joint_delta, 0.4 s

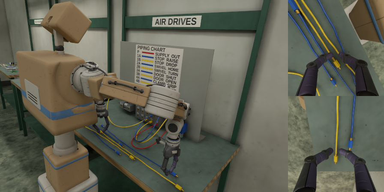R joints 101 84 -125 107 -66 -6 113, 251 -518 58, 0 0 -100, 100 -3 0, 14, tips 0 -16 146, 0 15 146. L joints 81 -4 -107 102 -70 -11 165, 244 16 44, -5 -9 -99, -87 50 0, 13, tips 0 15 146, 0 -15 147. Torso joints 592. Base. Camera -340 -881 631, 70 65 -31, 69 -72 6

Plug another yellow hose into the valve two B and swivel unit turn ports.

R472489490481540497490500t500499500i500500500 L501498501499499501501499i500500500 B500500500
